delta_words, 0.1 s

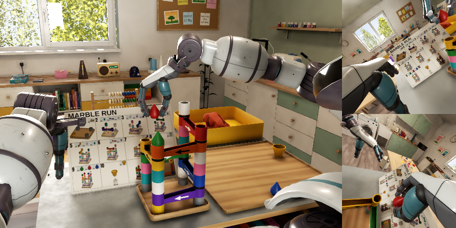R -55 312 1052, 0 100 0, -96 0 27, 28, tips 21 34 153, 34 83 154, 9 83 154. L -328 399 853, -5 98 20, 24 21 -95, 119, tips 22 14 152, 30 -130 154, 6 -130 154. Camera 604, 0 29 96, 100 -1 0

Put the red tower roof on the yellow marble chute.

R left 21 down 11 near 45 tipaway 0 close 15t502518495i498491497m500492497 L up 1 tipaway 0
